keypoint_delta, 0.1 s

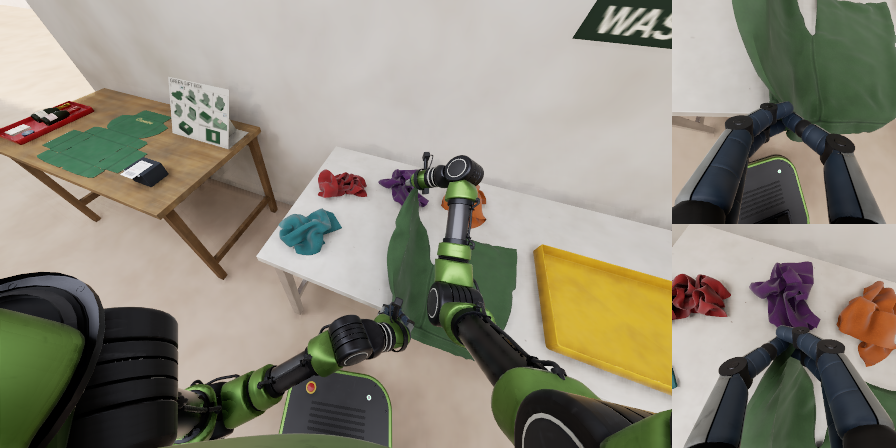R 296 575 633, 11 74 66, 99 -12 -3, 0, tips 0 -3 145, 12 0 146, -12 8 147. L 175 668 203, 37 71 60, 88 -7 -46, 0, tips 0 7 145, 12 1 146, -12 -5 146. Base. Head 8 52. Camera 789, 0 79 61, 100 -1 0

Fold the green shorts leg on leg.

R506500498498499500498500500t500515492i500490495m500486494 L505500498499500500499500500t500486493i500511495m500512495 B490459500
